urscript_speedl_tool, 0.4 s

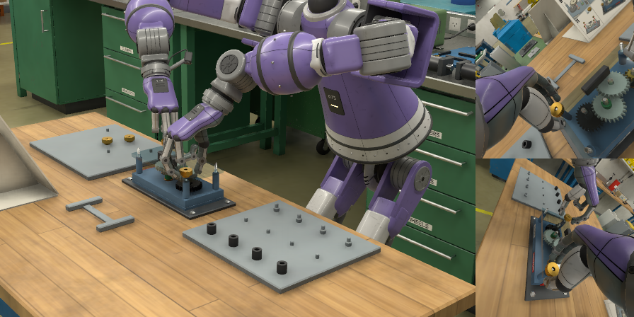R -150 569 1672, -1 100 1, 24 1 -97, 32, tips 15 23 124, 23 70 125, 7 71 125, -10 40 66. L -97 569 1489, 0 100 0, 92 0 40, 32, tips 15 -24 125, 24 -70 125, 7 -71 125, -10 -40 66. Base. Camera 662, 0 34 94, 100 -1 0

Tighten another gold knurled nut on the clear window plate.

speedl(in_tool([0.000, 0.000, 0.000, -0.01, 0.01, -1.65]), a=5) # right
rq_move(169) # right
set_thumb([0.000, 0.000, 0.000]) # right
set_index([0.000, 0.000, 0.000]) # right
set_middle([0.000, 0.000, 0.000]) # right
set_ring([0.000, 0.000, 0.000]) # right
speedl(in_tool([0.000, -0.001, 0.001, -0.03, 0.00, -1.67]), a=5) # left
rq_move(171) # left
set_thumb([0.000, 0.000, 0.000]) # left
set_index([0.000, 0.000, 0.000]) # left
set_middle([0.000, 0.000, 0.000]) # left
set_ring([0.000, 0.000, 0.000]) # left
set_base([0.000, 0.000, 0.000])
